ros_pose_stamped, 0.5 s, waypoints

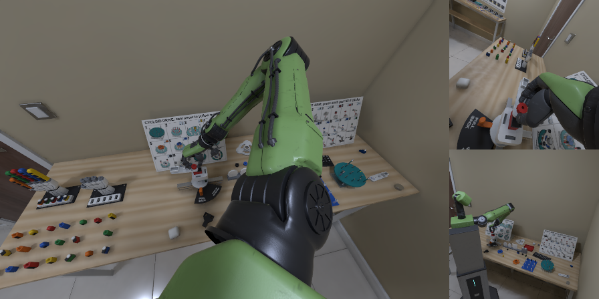R 409 -312 194, -3 10 -99, 86 50 3, 22, tips 14 27 124, 24 64 125, 6 64 125, -10 41 58. Base. Head -58 50. Camera 91 -66 757, 34 -54 -77, -85 -53 0
pose: {position: {x: 0.4086, y: -0.3118, z: 0.1936}, orientation: {x: -0.498, y: -0.866, z: -0.037, w: 0.039}}
gripper: {position: 0.0224}
thumb: {thumb_x: 0.0139, thumb_y: 0.0266, thumb_z: 0.1241}
index: {index_x: 0.0238, index_y: 0.0640, index_z: 0.1251}
middle: {middle_x: 0.0059, middle_y: 0.0641, middle_z: 0.1250}
ring: {ring_x: -0.0097, ring_y: 0.0415, ring_z: 0.0578}
base: {forward: 0.0000, left: 0.0000, turn_left: 0.000}
head: {pan: -1.011, tilt: 0.873}

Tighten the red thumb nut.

pose: {position: {x: 0.4085, y: -0.3116, z: 0.1936}, orientation: {x: -0.497, y: -0.866, z: -0.037, w: 0.039}}
gripper: {position: 0.0309}
thumb: {thumb_x: 0.0149, thumb_y: 0.0236, thumb_z: 0.1241}
index: {index_x: 0.0238, index_y: 0.0690, index_z: 0.1251}
middle: {middle_x: 0.0059, middle_y: 0.0691, middle_z: 0.1250}
ring: {ring_x: -0.0097, ring_y: 0.0401, ring_z: 0.0648}
base: {forward: 0.0000, left: 0.0000, turn_left: -0.001}
